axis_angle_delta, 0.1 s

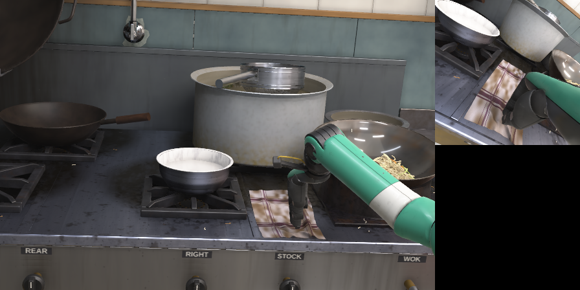R 502 -163 838, 2 -2 -100, 68 -73 3, 0, tips 20 50 154, 25 66 155, 9 55 88. Camera -270 1067 1442, 62 -73 -29, -75 -66 6

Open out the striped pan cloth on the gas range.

position: 0.2 -0.2 0.8; rotation: -0.45 0.76 0.47 0.1; thumb: 0.1 0.5 -0.2; index: 0.1 -0.4 -0.1; middle: 0.0 0.0 0.1
